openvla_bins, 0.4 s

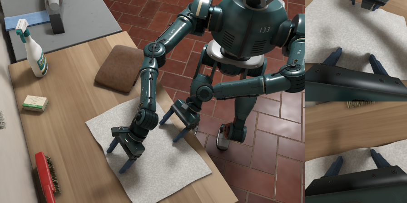R -132 214 986, -55 74 39, -54 -67 50, 85. L 66 115 1066, -62 72 33, -54 -69 49, 84. Camera 940, 2 -60 -80

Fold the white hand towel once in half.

128 127 128 127 128 128 173 128 126 125 128 128 128 172
